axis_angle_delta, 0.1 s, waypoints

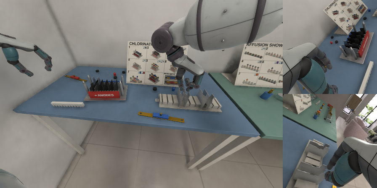R 685 -34 135, 0 -7 -100, 5 -100 7, 0, tips 21 44 153, 24 72 155, 9 54 93. L 471 661 206, 0 0 -100, -97 26 0, 50, tips 22 -23 153, 30 -93 154, 6 -93 154. Camera 258 31 416, 71 28 -65, 37 -93 0

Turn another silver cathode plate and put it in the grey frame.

right position: -0.1 0.1 -0.2; rotation: -0.25 -0.22 0.94 0.4; thumb: 0.0 0.0 0.0; index: 0.0 -0.1 0.0; middle: 0.0 0.0 -0.1
left position: -0.1 0.1 0.0; rotation: 0.35 0.11 0.93 0.8; gripper: 5.1; thumb: 0.0 0.0 0.0; index: 0.0 0.1 0.0; middle: 0.0 0.0 0.0
